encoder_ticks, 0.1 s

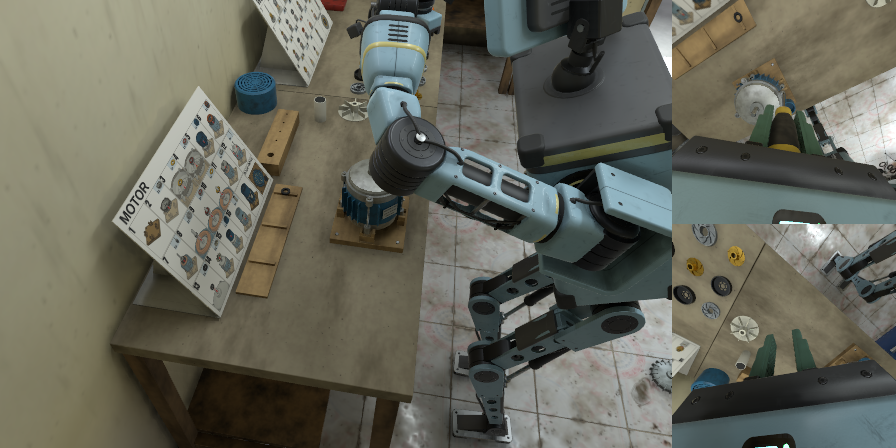R joints 146 71 -99 119 109 -103 -1, 395 -352 232, 0 0 -100, -77 64 0, 24. L joints 132 4 -76 85 103 -103 -136, 441 -49 288, 6 -4 -100, -65 -76 0, 29. Torso joints 423. Base. Camera 374 877 927, 12 -66 -74, -98 -18 1
3713,2856,917,3396,3285,879,2032,24,3551,2099,1185,3017,3222,872,498,29,423,0,0,2048

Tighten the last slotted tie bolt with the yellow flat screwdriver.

3714,2856,917,3397,3286,878,2033,24,3574,2100,1161,3009,3248,882,486,0,422,0,0,2048
